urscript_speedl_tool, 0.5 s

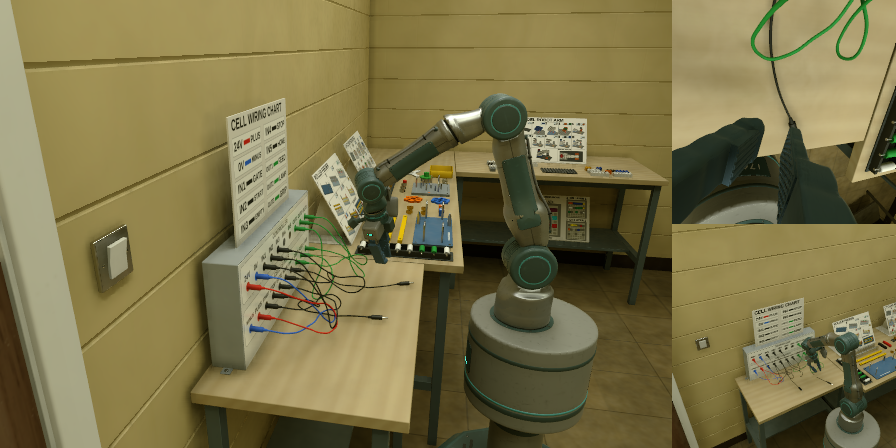R 144 589 1372, 22 93 28, 40 -35 85, 19. Base. Camera 716, 0 34 94, 100 0 0

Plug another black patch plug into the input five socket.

speedl(in_tool([-0.052, 0.053, 0.145, -0.14, 0.37, -0.92]), a=5)
rq_move(201)
set_base([0.000, 0.000, 0.000])
